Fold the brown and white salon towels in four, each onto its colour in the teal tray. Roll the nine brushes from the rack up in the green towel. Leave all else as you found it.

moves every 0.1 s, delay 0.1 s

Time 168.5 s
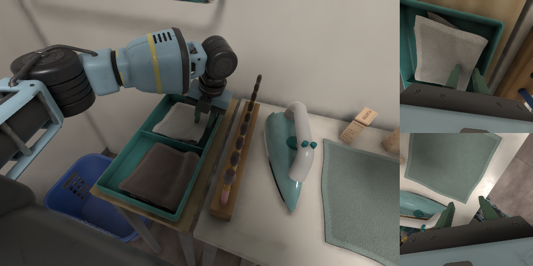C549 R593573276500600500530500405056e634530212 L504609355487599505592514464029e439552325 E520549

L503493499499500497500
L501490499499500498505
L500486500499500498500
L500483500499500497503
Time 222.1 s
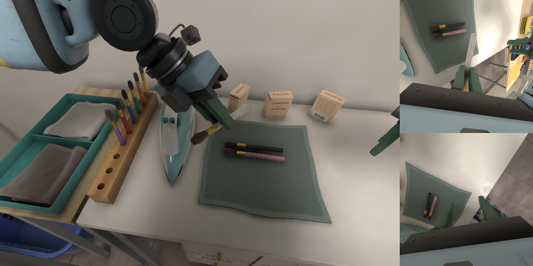C549 R582573294500600500548500412056e636530240 L514567313561578488561443445011e403524303 E509549

L520512511511515502500
L521512512511514502500
L521513513511514502500
L521513514511514502500
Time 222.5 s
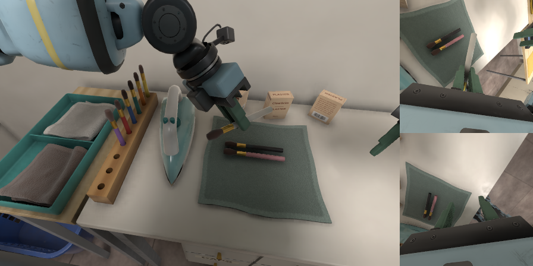C549 R582573294500600500548500412056e636530240 L523573318556582488548456424011e415527308 E509549

L521514515511514501500e528504506
L521513516511514501500
L521514516511514502500
L521516516511514502500
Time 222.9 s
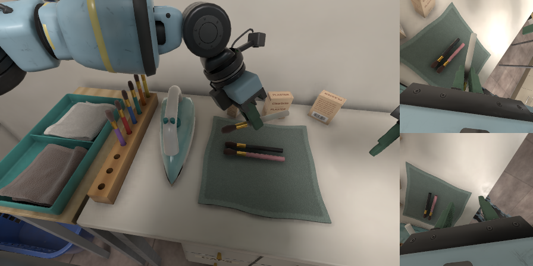C549 R582573294500600500548500412056e636530240 L532579325552585489530470410011e427530311 E509549

L519514515511514502500
L512508510507509501500
L504502504
L500500500
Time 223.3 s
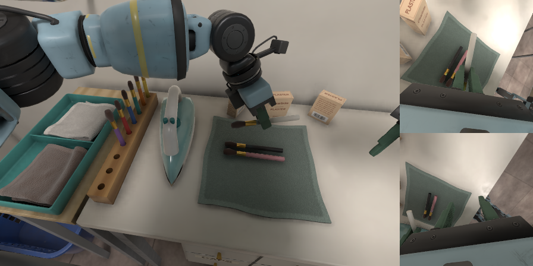C549 R582573294500600500548500413056e636530240 L539584330548587491515482403011e438534312 E509549

hold
hold
hold
L507509502502504500500
L513519503505509500500
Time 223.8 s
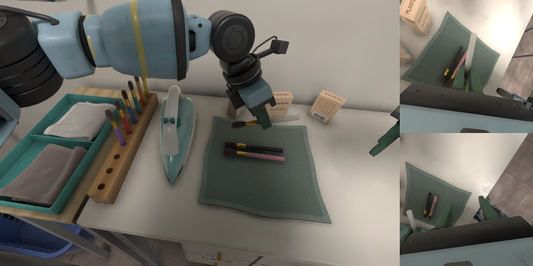C549 R582573294500600500548500413056e636530240 L539584330549587492516482403011e438534312 E509549

L515523503506511500500
L514521504506511500500
L512520503506510500500e516509499
L510519502507510500500
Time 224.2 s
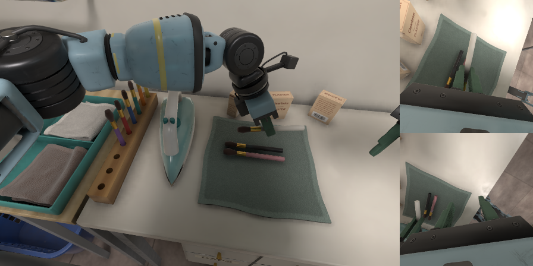C549 R582573294500600500548500412056e636530240 L545592331547588491501489401011e445540312 E509549

L507517502507510500500
L505516502506510500500
L502516501503506500500
L500515500501502500500
